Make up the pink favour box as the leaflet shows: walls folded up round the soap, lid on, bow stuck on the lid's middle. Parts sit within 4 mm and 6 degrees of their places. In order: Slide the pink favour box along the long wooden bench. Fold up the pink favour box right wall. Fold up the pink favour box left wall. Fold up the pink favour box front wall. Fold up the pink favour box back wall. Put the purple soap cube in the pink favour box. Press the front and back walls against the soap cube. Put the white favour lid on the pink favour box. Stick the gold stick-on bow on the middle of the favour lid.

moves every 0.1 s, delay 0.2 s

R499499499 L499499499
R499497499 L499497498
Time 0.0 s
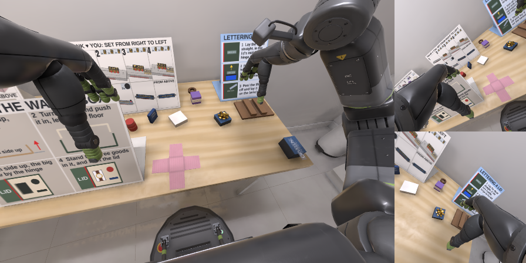C554 R540560338500600500480500598096t515488623i521606624m504606625r487607622l472604602e606559301 L462539284500600500520500402096t515512623i521394624m504394625r487393622l472396602e390508265

R500491498e503489496 L500492498e501494499
R500483498501500500500e505479493 L500485497501500500500e501488498
R500476497e505470490 L500478497e501482497
R500472497e503468492 L500473497e501479496
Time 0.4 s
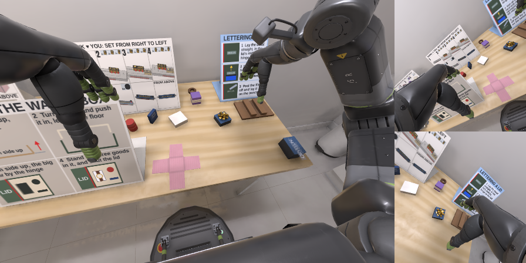C553 R540559338500600500480500598096t515488623i521606624m504606625r487607622l472604602e606560301 L462538284500600500520500402096t515512623i521394624m504394625r487393622l472396602e390509265

R500469498e501467494 L499469498e502477496
R499472500e501470494 L499472499e501478496
R499472500e501470494 L499473500e501477496
R499475500e502471494 L499475500e500477496
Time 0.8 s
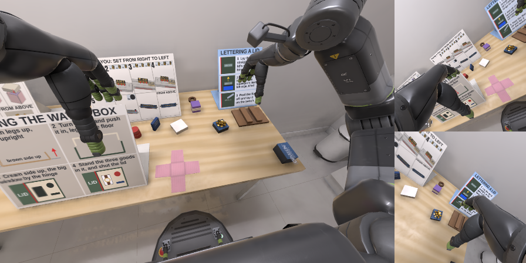C551 R539559342500600501480499598096t515488623i521606624m504606625r487607622l472604602e606558303 L461538288500600500520500402096t515512623i521394624m504394625r487393622l472396602e390511268

R499475499e502472494 L499475500e500478497
R499474499e501472495 L499474499e501478497
R499475500e501473496 L499475500e501479498
R499477500e501475496 L499477500e501479498
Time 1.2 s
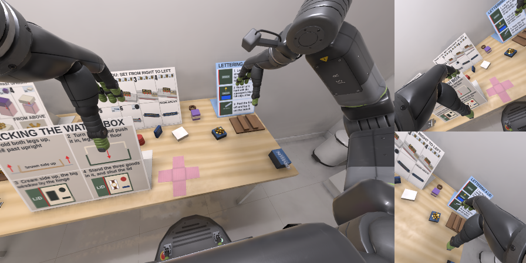C549 R538560346500600501480499598096t515488623i521606624m504606625r487607622l472604602e606558305 L460539293500600500520500402096t515512623i521394624m504394625r487393622l472396602e389514271

R499477500e501475496 L499477500e501479499
R499476500e501474496 L499476500e501478499
R500475500e501473497 L499475500e501478500
R500476499e501474497 L499476500e501479501
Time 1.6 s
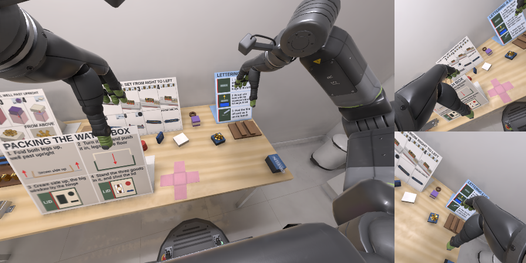C548 R538561349500600501480499598096t515488623i521606624m504606625r487607622l472604602e606557306 L460540295500600500520500402096t515512623i521394624m504394625r487393622l472396602e389515273

R499478499e502474497 L499478500e501480502
R499482500499500500500e503476496 L499482500e500482503
R499488500e501483498 L499488499499500500500
Re502491498
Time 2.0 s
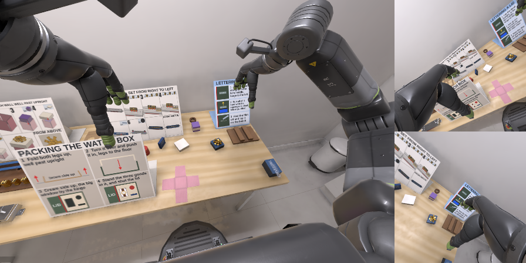C547 R537562351500600501480499598096t515488623i521606624m504606625r487607622l472604602e606557306 L459541297500600500520500402096t515512623i521394624m504394625r487393622l472396602e389517274

L500499499
hold
hold
hold
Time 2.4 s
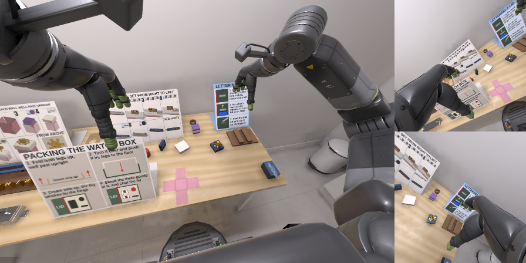C547 R537564351500600500480500598096t515488623i521606624m504606625r487607622l472604602e606556306 L459543298500600499520499402096t515512623i521394624m504394625r487393622l472396602e389517275

hold
B496496499
B489487497
B479475494
B470465491
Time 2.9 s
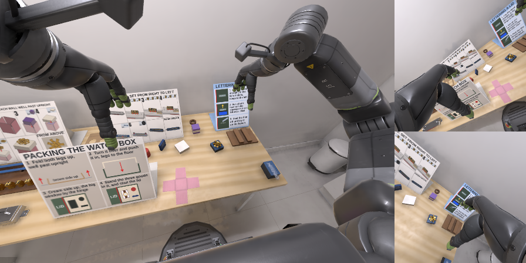C547 R537563351500600500480500598096t515488623i521606624m504606625r487607622l472604602e607556305 L459543298500600499520499402096t515512623i521394624m504394625r487393622l472396602e390517275

B463458489
B458452487
B458451487
B460454488
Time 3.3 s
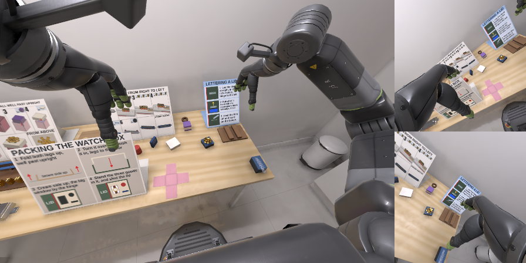C547 R538563350500600500480500598096t515488623i521606624m504606625r487607622l472604602e609556304 L460543297500600499520499402096t515512623i521394624m504394625r487393622l472396602e391516275

B464460490
B471468492
B480477494
B490488497
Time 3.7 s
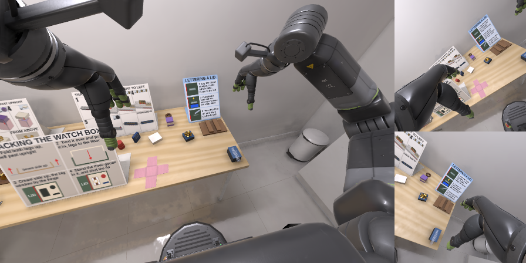C547 R537563352500600500480500598096t515488623i521606624m504606625r487607622l472604602e604556307 L459542298500600500520500402096t515512623i521394624m504394625r487393622l472396602e387517276

hold
hold
hold
L501499499
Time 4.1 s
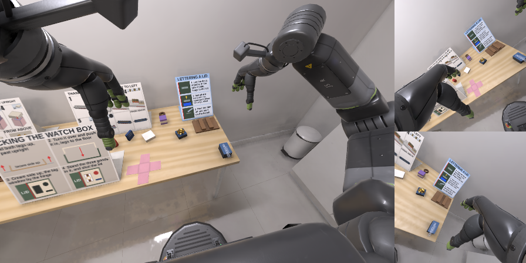C547 R536563352500600500480500598096t515488623i521606624m504606625r487607622l472604602e604556308 L458542298500600500520500402096t515512623i521394624m504394625r487393622l472396602e386518276

hold
hold
hold
hold
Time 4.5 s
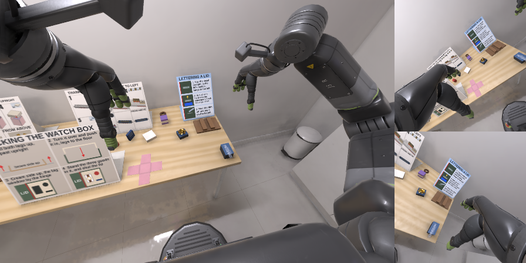C547 R537563351500600500480500598096t515488623i521606624m504606625r487607622l472604602e607556305 L459543298500600499520499402096t515512623i521394624m504394625r487393622l472396602e389517275

hold
Lt501500500i500499500
Lt524485503i501491496m500495499r500499500
Lt552455494i502480490m500483497r499490497l499497498
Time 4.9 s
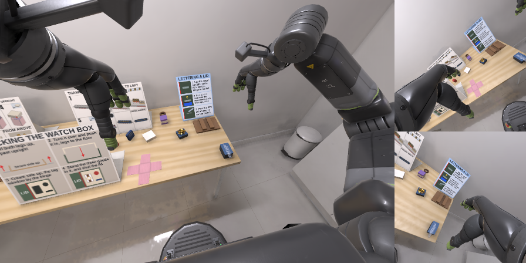C547 R537563351500600500480500598096t515488623i521606624m504606625r487607622l472604602e606556306 L459543298500600499520500402096t515512623i521394624m504394625r487393622l472396602e389517275

Lt558426475i505465476m500470490r498479491l496495496
Lt529412456i505468475m500463481r496475486l491488490
Lt493427458i503483484m500476486r496475482l489482483
Lt480457474i501495494m501488490r497485487
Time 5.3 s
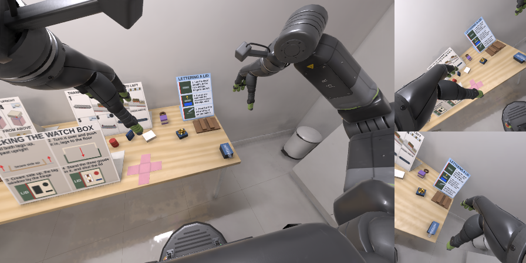C547 R537563351500600500480500598096t515488623i521606624m504606625r487607622l472604602e606556306 L459543298500600499520499402081t567472618i523375614m504376622r487382618l471394602e389517275

Lt485483490i501499499m501494494r499495496l497495495
Lt492497501i501502502m500510507r500505504l499498498
Lt492507511i502513511m500562521r502536519l501514511
Lt486515516i503519515m500603493r505585506l508554515
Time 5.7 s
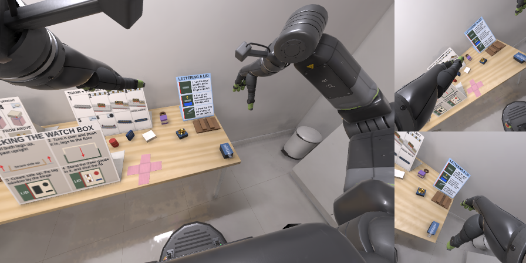C547 R537563351500600500480500598096t515488623i521606624m504606625r487607622l472604602e606556306 L459543298500600499520499402030t562400576i526360601m505351606r483359601l461379588e389517275

Lt478520514i502520514m501591450r507595463l516580487
Lt480515507i501514508m499547443r505561439l515565455
Lt488508503i500511505r502518451l511527453
Li499508504l503503477
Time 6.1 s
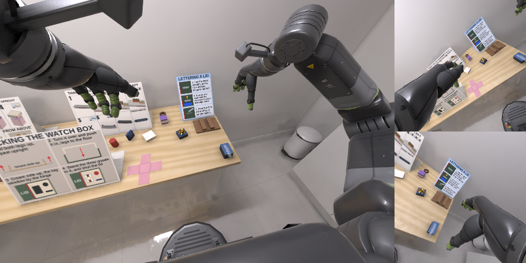C547 R537563351500600500480500598096t515488623i521606624m504606625r487607622l472604602e606556306 L459543298500600499520499402000t545413592i529377615m505452601r488445608l467437604e389517275

Lt500502501m500499495
Rt501500500i500501500 Lm500498496l501500498
Rt524515503i501509496m500505499r500501500 Lt500501500i500501500r500499499
Rt552545494i502520490m500517497r499510496l499503498 Ll501500498
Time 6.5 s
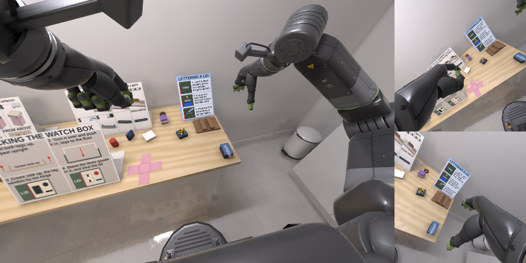C547 R537563351500600500480500598096t515488623i521606624m504606625r487607622l472604602e606556306 L459543298500600499520500402000t533421595i529389621m505461567r490463559l478464558e389517275

Rt558574475i505535476m500530490r498521491l496505496 Lm500500499
Rt529588456i505531475m500537481r496525487l491512490 Ll500499499
Rt493573458i503517484m501524486r496525482l489518483
Rt480543474i501505494m501512490r497516486 Ll500499499
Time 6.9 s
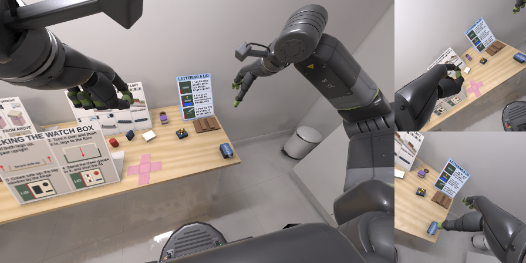C547 R537563351500600500480500598082t567528618i523625614m504624622r487617618l471606602e606556306 L459543298500600499520499402000t533422595i529390621m505459564r490462559l479464556e389517275

Rm500506494r499506495l497505495
Rt492503501i501495506m500490507r500496504l499502498
Rt492493511i502486513m500438521r502462521l501486511
Rt487485516i502473520m501397493r505413506l508446515
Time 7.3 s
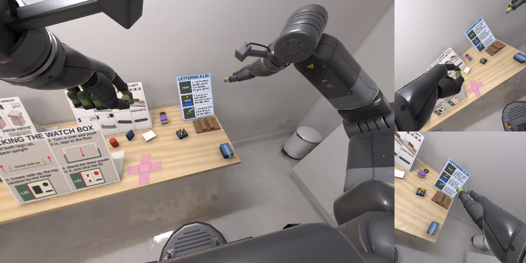C547 R537563351500600500480500598031t562600576i526642598m505649606r483642601l461621588e606556306 L459543298500600499520499402000t533422595i529390621m505459564r490462558l478463555e389517275

Rt479480514i502481513m501409450r507404462l516420487
Rt481488507i501483509m502453443r506440438l515435455
Rt488492502i500491504l511473453
Rt494497500r500501482l503497477
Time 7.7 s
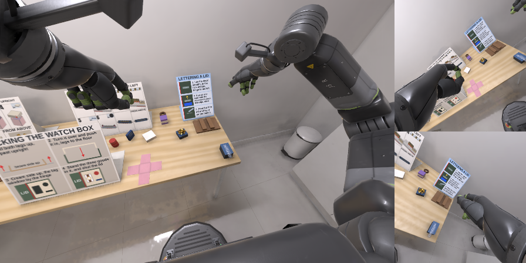C547 R537563351500600500480500598000t545587592i529619617m505548601r488554608l467563604e606556306 L459543298500600499520499402000t533422595i529390621m505459564r490462558l478463555e389517275

Rt499497502m500501495r500501495l501500494
Rt500498501i500499501m500502496l500501496 L499501500
R500502500499498500500r500500499 L498506505501501500500e495500495
R499505501498496499500l500501498 L496514512502502500500e490501490
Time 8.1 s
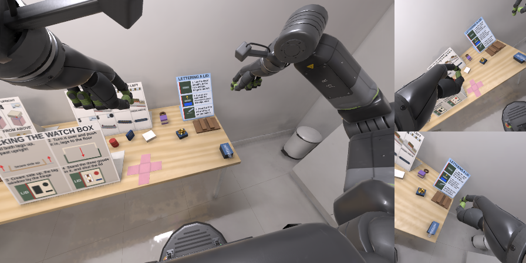C547 R537563351500600500480500598000t533580594i529611621m505539567r490538560l478536558e606556306 L459543298500600499520499402000t533422595i529390621m505459564r490462558l478463555e389517275

R499510502497493498500m500500499 L492526521503503500500e485510490
R498514503496491498500 L489537529504504500500e483524496
R498517504495490498500 L486545536505504500500e482535500
R497518505494489498500 L486546538506505500500
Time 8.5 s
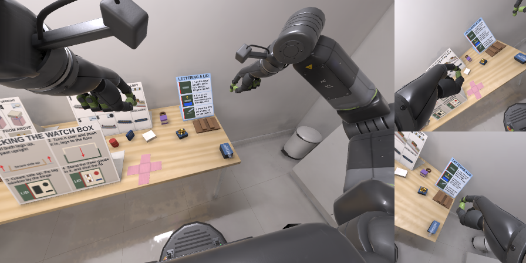C547 R537565352501600498476502597000t533578595i529610622m505541564r490538559l478537555e606557306 L458547302500600501518501402000t533422595i529390621m505459564r490462558l478463555e386518273

R497518505494488498500 L485548538506505501500
R497518504494489498500 L484548535506505501500
R498517503494493498500 L484549531505505500500
R497518503494500498500 L483549523504505500500
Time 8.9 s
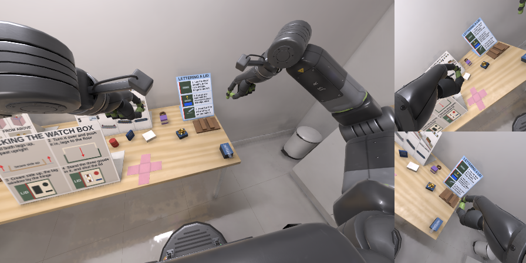C547 R537572354505599491462510592000t533578595i529610622m505541564r490538559l478537555e606559305 L453565316499600507511507401000t533422595i529390621m505459564r490462558l478463555e380532273

R495519503493510499500 L483551510503504500500e483532483
R494520503493520500500 L482552497502504500500e483529478
R494521503492527500500 L481552488501504500500e482527472
R494521502492531500500 L480554484500504500500
